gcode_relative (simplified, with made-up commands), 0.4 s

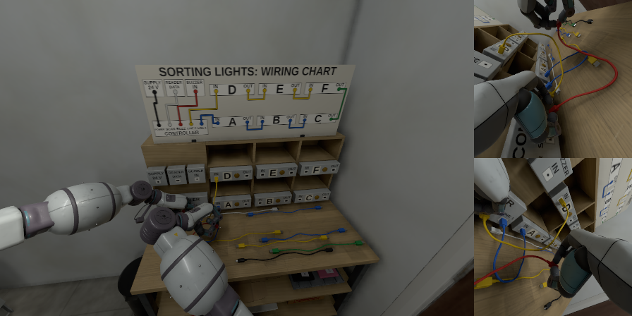R 634 81 114, 7 -50 -86, 80 -49 35, 0, tips 24 47 133, 27 76 135, 9 55 82. L 786 266 45, 40 -5 -92, -18 97 -14, 10, tips 24 -36 133, 26 -81 135, 9 -53 92. Base. Head 0 29. Camera 155 0 696, 88 0 -48, 0 -100 0

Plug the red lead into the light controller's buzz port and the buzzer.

T1 G91 G1 X0.0 Y0.0 Z0.0 A0.0 B0.0 C0.0 S0.5
T2 G91 G1 X-0.6 Y0.3 Z1.3 A0.0 B0.0 C0.0 S11.5
T2 M100 (index) 0.3 1.6 -0.2
T2 M100 (middle) -0.1 -2.7 3.5
